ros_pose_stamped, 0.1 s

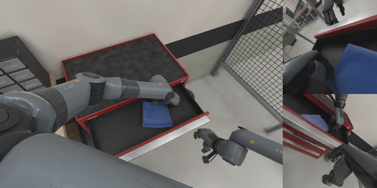R 393 -193 902, -6 -6 -100, 86 50 -8, 52, tips 16 13 123, 27 81 124, 6 81 125, -16 81 121. L 557 11 883, 11 14 -98, -13 98 13, 0, tips 16 -39 123, 24 -52 125, 6 -51 125, -13 -48 121. Camera 115 24 1663, 50 18 -84, 34 -94 0
right_pose: {position: {x: 0.3928, y: -0.1926, z: 0.9016}, orientation: {x: -0.496, y: -0.867, z: 0.041, w: 0.012}}
right_gripper: {position: 0.0523}
right_thumb: {thumb_x: 0.0165, thumb_y: 0.0125, thumb_z: 0.1232}
right_index: {index_x: 0.0267, index_y: 0.0811, index_z: 0.1244}
right_middle: {middle_x: 0.0056, middle_y: 0.0814, middle_z: 0.1246}
right_ring: {ring_x: -0.0157, ring_y: 0.0813, ring_z: 0.1211}
left_pose: {position: {x: 0.5573, y: 0.0108, z: 0.8834}, orientation: {x: -0.062, y: 0.994, z: 0.067, w: 0.058}}
left_gripper: {position: 0.0000}
left_thumb: {thumb_x: 0.0157, thumb_y: -0.0385, thumb_z: 0.1235}
left_index: {index_x: 0.0239, index_y: -0.0520, index_z: 0.1251}
left_middle: {middle_x: 0.0056, middle_y: -0.0505, middle_z: 0.1248}
left_ring: {ring_x: -0.0126, ring_y: -0.0478, ring_z: 0.1209}

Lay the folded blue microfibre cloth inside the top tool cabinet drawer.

right_pose: {position: {x: 0.3929, y: -0.1925, z: 0.9017}, orientation: {x: -0.496, y: -0.867, z: 0.041, w: 0.012}}
right_thumb: {thumb_x: 0.0166, thumb_y: 0.0129, thumb_z: 0.1232}
right_index: {index_x: 0.0265, index_y: 0.0808, index_z: 0.1244}
right_middle: {middle_x: 0.0056, middle_y: 0.0809, middle_z: 0.1246}
right_ring: {ring_x: -0.0156, ring_y: 0.0815, ring_z: 0.1211}
left_pose: {position: {x: 0.5622, y: 0.0110, z: 0.8855}, orientation: {x: -0.062, y: 0.994, z: 0.067, w: 0.058}}
left_thumb: {thumb_x: 0.0181, thumb_y: -0.0523, thumb_z: 0.1189}
left_index: {index_x: 0.0230, index_y: -0.0427, index_z: 0.1214}
left_middle: {middle_x: 0.0056, middle_y: -0.0457, middle_z: 0.1221}
left_ring: {ring_x: -0.0131, ring_y: -0.0483, ring_z: 0.1209}
